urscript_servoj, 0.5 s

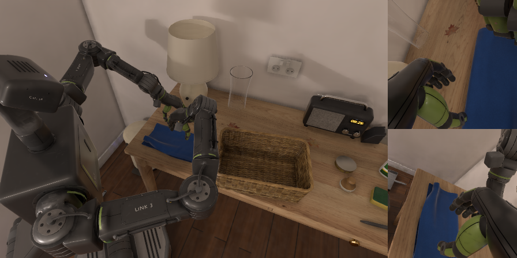R joints 90 11 -83 79 119 -71 -53, 418 98 176, -2 4 -100, -46 88 5, 60, tips 15 9 124, 21 84 126, 4 85 125, -12 85 122, -27 87 109. L joints 110 67 -118 124 63 -58 60, 442 258 100, -9 -1 -100, -99 10 9, 60, tips 15 -9 124, 21 -84 125, 4 -84 125, -13 -85 122, -28 -87 110. Torso joints 330. Camera 263 -506 863, 23 64 -73, 93 -36 -3
servoj([1.5757, 0.1924, -1.4459, 1.3842, 2.0857, -1.2456, -0.9201]) # right
rq_move(95) # right
set_thumb([0.015, 0.009, 0.124]) # right
set_index([0.021, 0.084, 0.126]) # right
set_middle([0.004, 0.085, 0.125]) # right
set_ring([-0.012, 0.085, 0.122]) # right
set_little([-0.027, 0.087, 0.109]) # right
servoj([1.9150, 1.1771, -2.0556, 2.1650, 1.1079, -1.0191, 1.0420]) # left
rq_move(96) # left
set_thumb([0.015, -0.009, 0.124]) # left
set_index([0.021, -0.084, 0.125]) # left
set_middle([0.004, -0.084, 0.125]) # left
set_ring([-0.013, -0.085, 0.122]) # left
set_little([-0.028, -0.087, 0.110]) # left
set_torso([0.330])

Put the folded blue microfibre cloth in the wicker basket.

servoj([1.4856, 0.0930, -1.4827, 1.2987, 2.0568, -1.2630, -1.0900]) # right
set_index([0.021, 0.085, 0.125]) # right
servoj([1.8660, 1.1600, -2.0542, 2.0589, 1.2451, -0.7747, 0.6150]) # left
rq_move(95) # left
set_little([-0.027, -0.086, 0.109]) # left
